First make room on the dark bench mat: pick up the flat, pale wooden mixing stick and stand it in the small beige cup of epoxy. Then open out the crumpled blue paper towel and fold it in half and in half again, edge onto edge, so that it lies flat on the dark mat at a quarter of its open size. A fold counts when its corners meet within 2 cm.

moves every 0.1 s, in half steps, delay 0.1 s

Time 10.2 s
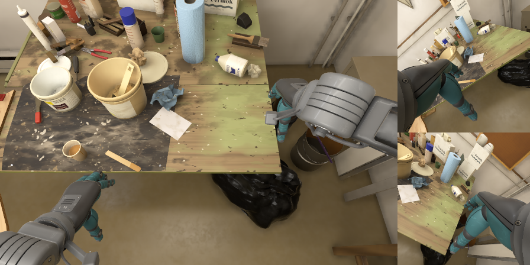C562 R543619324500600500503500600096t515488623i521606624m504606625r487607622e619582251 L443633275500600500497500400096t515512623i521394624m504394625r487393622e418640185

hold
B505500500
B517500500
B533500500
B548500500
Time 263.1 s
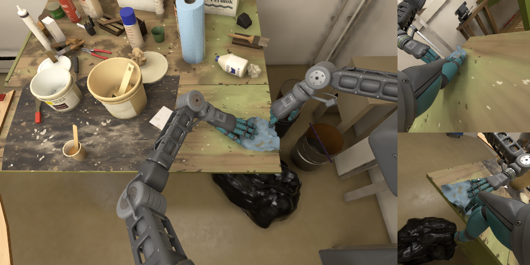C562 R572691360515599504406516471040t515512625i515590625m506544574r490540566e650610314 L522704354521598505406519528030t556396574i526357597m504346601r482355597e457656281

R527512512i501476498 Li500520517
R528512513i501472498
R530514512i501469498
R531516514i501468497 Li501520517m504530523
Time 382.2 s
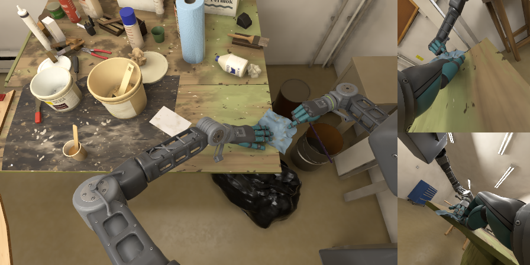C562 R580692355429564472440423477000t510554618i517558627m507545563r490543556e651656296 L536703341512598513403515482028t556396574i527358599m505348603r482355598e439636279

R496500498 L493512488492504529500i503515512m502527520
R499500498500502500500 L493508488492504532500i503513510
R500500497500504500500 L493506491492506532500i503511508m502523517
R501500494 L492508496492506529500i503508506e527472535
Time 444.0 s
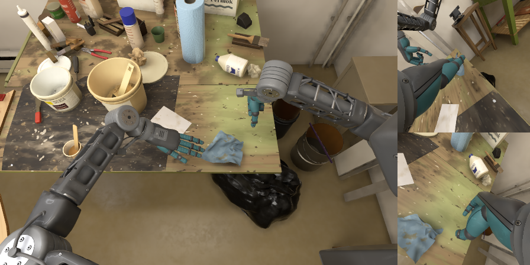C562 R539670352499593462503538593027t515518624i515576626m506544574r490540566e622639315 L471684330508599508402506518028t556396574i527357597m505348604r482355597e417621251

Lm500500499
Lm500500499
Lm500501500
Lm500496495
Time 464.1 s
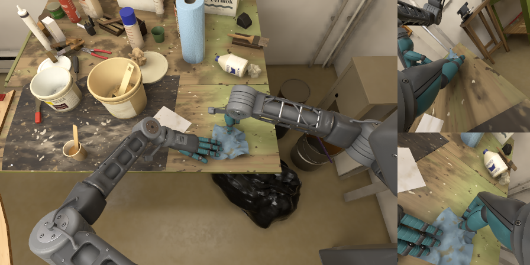C562 R522688352497594466508534594000t515538625i517552626m506543575r490540566e607642313 L489704335521598507403520512028t556396574i527357598m504347603r482355597e424633260

Lm501519516
Rt501511496i501489496m500500499r500500499 Li499512511
Rt502518493i503479492m500500497r500500497
Rt503526490i505475489 Li499512511
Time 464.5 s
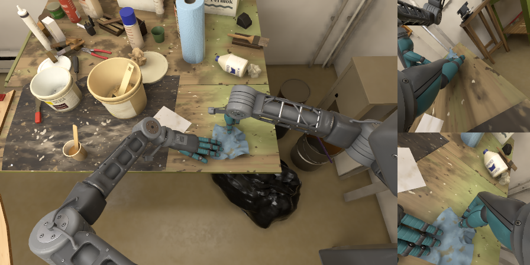C562 R522689352497594466508534594000t515541626i517553626m506544575r490540566e607642313 L489704335521598508403520512029t556396574i527357597m504347602r482355597e424633260

R503502498m500500497r500500497 Lm501519517
Ri504477489m500500497r500500497
Rm500500497
R502500499m500500497r500500497 Li499512511
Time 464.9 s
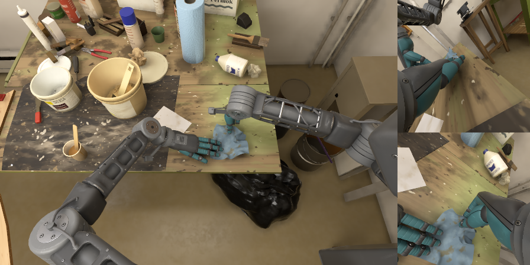C562 R522689352497594466508534594000t514542626i516553626m506544571r490540562e608642313 L489704335521598508403520512029t556396574i527357597m504346602r482355597e424633260

R500498497502500499500m500500497
R499494493507498499500m500500497r500501497
R499488488514496499500m500500497r500501497
R498482481523492500500m500500497
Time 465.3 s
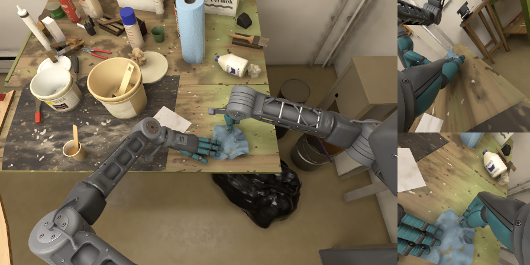C562 R522688352497595467507533594000t514542626i517553626m506544567r490541559e608642313 L489704335521598508403520512029t556396574i527357597m504346602r482355597e424633260

R498480474529492498500r500501498
R498482471532494498500m500501498e516492505
R497484470533498500500r500501499e511492504 Li500511511
R495486468534500501500r500501499
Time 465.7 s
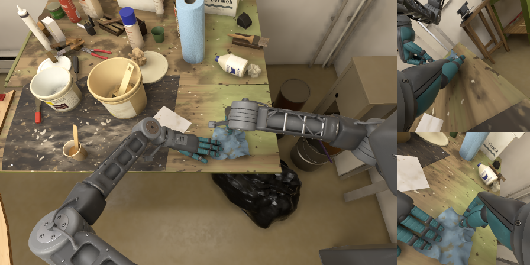C562 R522684348500599485503515599000t514542626i517553626m506544564r490542556e611641314 L489704335521598508403520512029t556396574i526357597m504346602r483355597e424633260

R496490465536500500500
R497494464534500499500r500501500
R496498462534500499500 Lr499501501
R496502462533500500500
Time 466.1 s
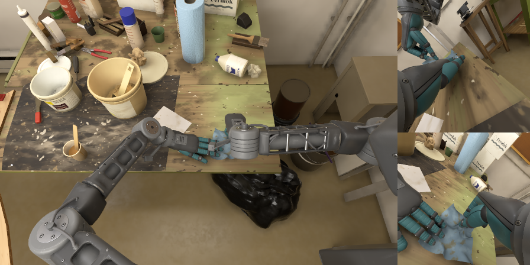C562 R521682343500600510503490600000t514542625i517553626m506545563r490543555e612641314 L489704335521598508403520512029t556396574i527357597m504346601r483355597e424633260

R495506461533500500500 Lm502520518
R496508462530500499500e480500498
R496512462530500499500
R499514466527500499500 Lr498502502
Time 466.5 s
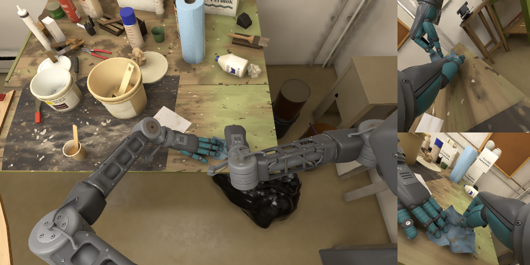C562 R520683337500595532503468595000t514542625i517553626m506545563r490543556e609642313 L489704335521598508403520512029t556396574i527357597m504346602r483355597e424633260

R497518464524500499500
R498522468522500498500
R499524473517500499500 Lm502520517
R500522480 Lr495502503
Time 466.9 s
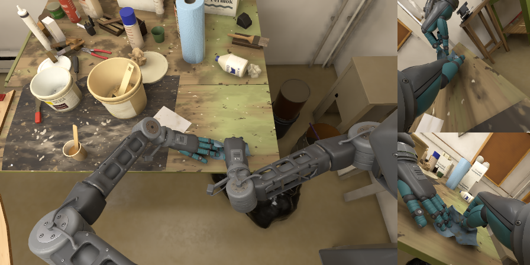C562 R519686331501587550502450587000t513542625i517553626m506545563r490543556e604644311 L489704335521598508403520512029t556396574i526357597m504347602r485355597e424633260

R501516484504500499500
R500510490 Li501511510r494502502
hold
Lr493502501
